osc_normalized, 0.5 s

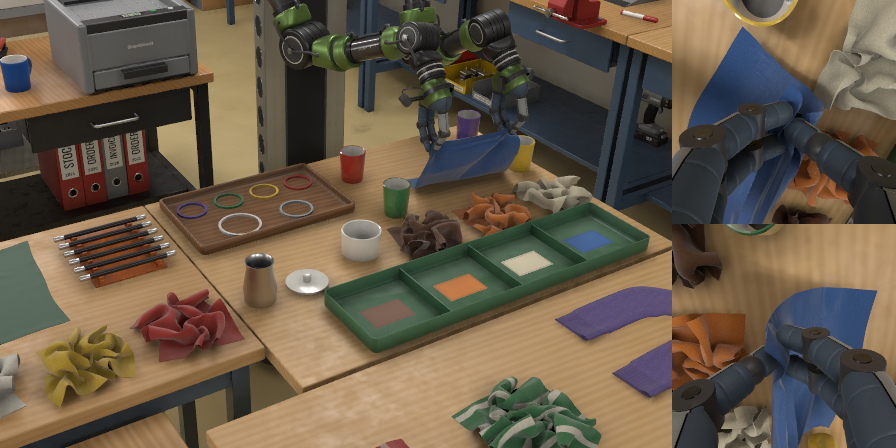R 648 81 141, 8 2 -100, -99 -15 -8, 0, tips 0 -8 145, 12 4 148, -12 5 147. L 621 283 141, 8 2 -100, 92 38 8, 0, tips 0 9 145, 12 -3 147, -12 -3 146. Base. Camera 2314 -736 1003, -81 29 -50, 32 95 1

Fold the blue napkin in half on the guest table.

[0.120, 0.009, 0.427, 0.022, -0.060, 0.052, 1.00, 0.000, 0.000, 0.000, 0.000, 0.000, 0.000, 0.000, 0.000, 0.000, 0.056, -0.004, 0.427, 0.003, -0.041, 0.035, 1.00, 0.000, 0.000, 0.000, 0.000, 0.000, 0.000, 0.000, 0.000, 0.000, 0.000, 0.000, 0.000]
